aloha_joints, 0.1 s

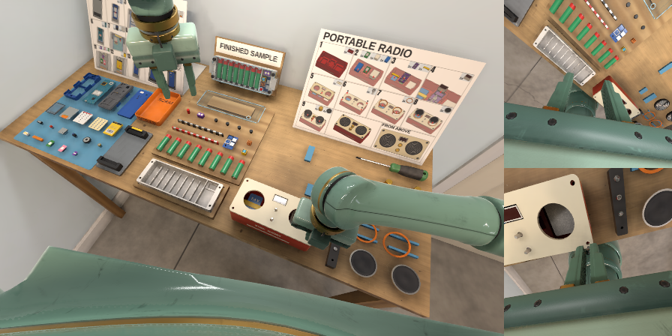R joints 53 32 -87 124 89 -114 142, 280 -96 104, 0 -1 -100, -25 -97 1, 8. L joints 109 44 -109 100 129 -96 102, 476 229 299, 0 0 -100, 33 -94 0, 43. Torso joints 415. Base. Camera 109 12 637, 52 9 -85, 17 -99 0
[1.910, 0.767, -1.904, 1.742, 2.247, -1.679, 1.778, 0.39, 0.930, 0.564, -1.522, 2.170, 1.547, -1.996, 2.481, 0.07, 0.415, 0.000, 0.000, 0.000]

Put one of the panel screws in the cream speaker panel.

[1.909, 0.768, -1.904, 1.742, 2.247, -1.679, 1.778, 0.39, 0.892, 0.604, -1.491, 2.198, 1.479, -1.930, 2.419, 0.00, 0.415, 0.000, 0.000, 0.000]
